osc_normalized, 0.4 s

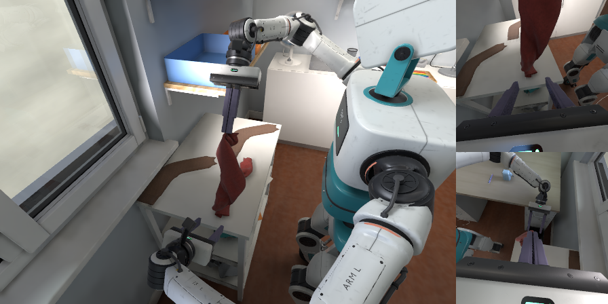R 434 107 1184, -3 62 -79, 100 5 0, 2. L 456 242 888, -2 -79 -61, -100 3 -1, 69. Base. Camera 254 578 1545, 27 -70 -66, -94 -34 -2

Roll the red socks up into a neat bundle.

[-0.003, 0.005, -0.010, 0.000, 0.000, 0.000, 1.00, 0.000, 0.000, 0.000, 0.000, 0.000, 0.000, -0.08, 0.000, 0.000, 0.000]
